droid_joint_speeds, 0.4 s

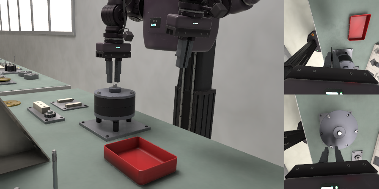R joints 111 8 -108 108 -69 14 99, 376 25 152, 0 0 -100, 100 1 0, 20. L joints 159 76 -145 133 -84 26 40, 333 284 232, -4 -17 -98, 98 -21 -1, 5. Torso joints 777. Base. Camera 854 725 293, -64 -74 -22, -76 65 4

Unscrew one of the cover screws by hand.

[0.00, 0.00, 0.00, 0.00, 0.00, -0.01, -0.01, 0.82, 0.00, -0.01, 0.00, 0.00, 0.01, 0.00, 0.01, 1.00, 0.000, 0.000, 0.000, 0.000]
